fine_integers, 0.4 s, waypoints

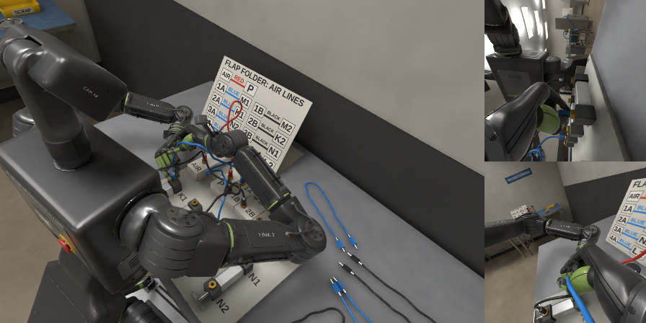R 304 91 189, -60 56 -57, 69 73 0, 2, tips 15 34 124, 16 59 125, 6 44 74, -10 40 65, -21 39 59. L 301 96 60, -35 -73 -58, 92 -16 -36, 0, tips 5 -40 121, 16 -59 126, 7 -45 63, -10 -43 56, -22 -42 51. Base. Camera -120 -462 826, 58 40 -71, 61 -79 6
30362,9091,18867,-8139,-20525,-4280,212,1522,3427,12437,1593,5918,12537,612,4360,7433,-1036,4040,6546,-2134,3922,5946,30142,9580,6042,17975,18192,-12423,0,467,-4017,12139,1594,-5872,12601,659,-4477,6278,-1007,-4343,5565,-2207,-4210,5117,0,0,0

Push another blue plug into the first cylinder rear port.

30454,9063,18894,-8164,-20535,-4266,102,1642,3499,12422,1584,5961,12543,607,4367,7454,-1038,4049,6516,-2081,3947,5953,30153,9554,6572,18045,18267,-12262,35,1788,-6573,10977,2243,-2513,10875,655,-4478,6268,-1024,-4360,5545,-2168,-4204,5119,-2,2,1
